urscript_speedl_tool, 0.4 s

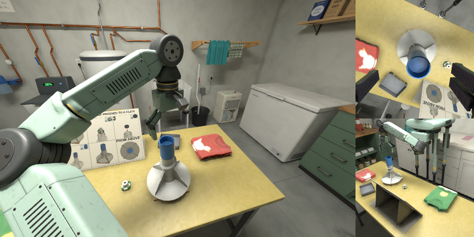R -29 254 345, 0 100 0, -81 0 -58, 120. Base. Camera 1368, 0 52 86, 100 0 0

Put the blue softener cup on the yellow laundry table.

speedl(in_tool([-0.011, 0.007, 0.017, 0.00, 0.00, 0.01]), a=5)
rq_move(53)
set_base([0.000, 0.000, 0.000])
